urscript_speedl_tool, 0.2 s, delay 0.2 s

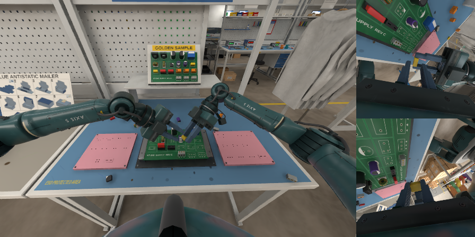R 34 343 310, -59 67 -45, 39 -26 -88, 25. L -2 318 303, 72 69 12, 58 -68 45, 26. Base. Camera 479, 0 63 78, 100 0 0

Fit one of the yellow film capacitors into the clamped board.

speedl(in_tool([0.000, 0.000, 0.000, 0.00, 0.00, 0.00]), a=5) # right
rq_move(255) # right
speedl(in_tool([-0.001, -0.003, 0.032, 0.00, 0.00, 0.00]), a=5) # left
rq_move(195) # left
set_base([0.000, 0.000, 0.00])
